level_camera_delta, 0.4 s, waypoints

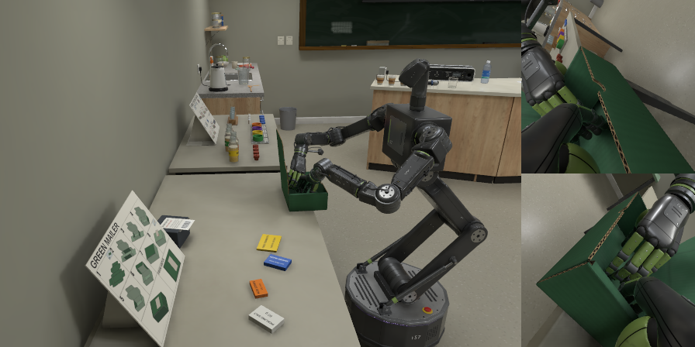R 157 788 1793, -34 94 0, 7 3 -100, 55, tips 15 17 124, 21 88 125, 4 86 125, -12 81 122, -28 74 109. L 195 794 1653, -33 95 1, 7 3 -100, 90, tips 12 7 124, 20 -98 125, 4 -98 125, -13 -99 122, -27 -97 106. Base. Camera 1610, 0 38 93, 100 1 0

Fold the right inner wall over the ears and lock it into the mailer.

R499502503492497499495t500504500i500500500m500499500r500500500l500496500 L501513498500501499485t503496501i502501500m500500500r500500500l500499499 B501500500
